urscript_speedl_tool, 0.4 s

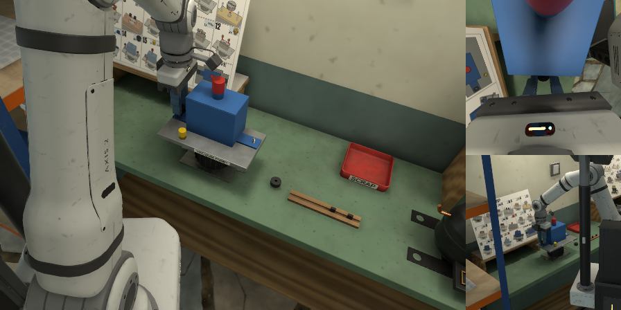R -89 514 643, 0 100 0, -31 0 -95, 23. Base. Camera 648, 5 72 69, 100 -8 0

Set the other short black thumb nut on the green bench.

speedl(in_tool([0.002, 0.003, -0.007, 0.00, 0.01, -1.89]), a=5)
rq_move(212)
set_base([0.000, 0.000, 0.000])
